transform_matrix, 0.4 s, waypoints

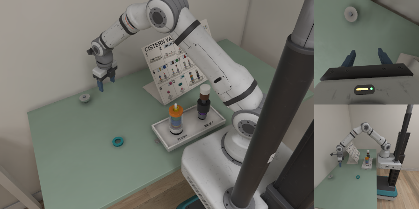R 649 305 936, 17 9 -98, 48 -88 0, 68. Base. Camera -236 453 1627, 65 -29 -70, -47 -88 -7
matrix: 0.862 0.477 0.170 0.649 0.469 -0.879 0.088 0.305 0.191 0.004 -0.982 0.936; gripper: 0.068
base: 0.000 0.000 0.000

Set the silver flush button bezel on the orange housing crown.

matrix: 0.830 0.506 0.236 0.739 0.488 -0.863 0.134 0.414 0.271 0.004 -0.963 0.875
